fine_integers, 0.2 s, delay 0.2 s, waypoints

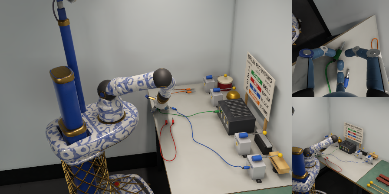R 420 87 16, 18 61 -77, 95 10 30, 27, tips 0 -22 132, 18 10 132, -19 11 132. Base. Camera -485 -1413 1188, 41 75 -53, 86 -51 -6
42022,8653,1641,-17213,-21194,-9119,2668,0,-2185,13196,1765,1042,13194,-1856,1117,13226,0,0,0

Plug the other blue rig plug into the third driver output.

41994,8591,2533,-17214,-21194,-9119,2663,0,-2194,13199,1824,1058,13228,-1818,1159,13222,31,3,0
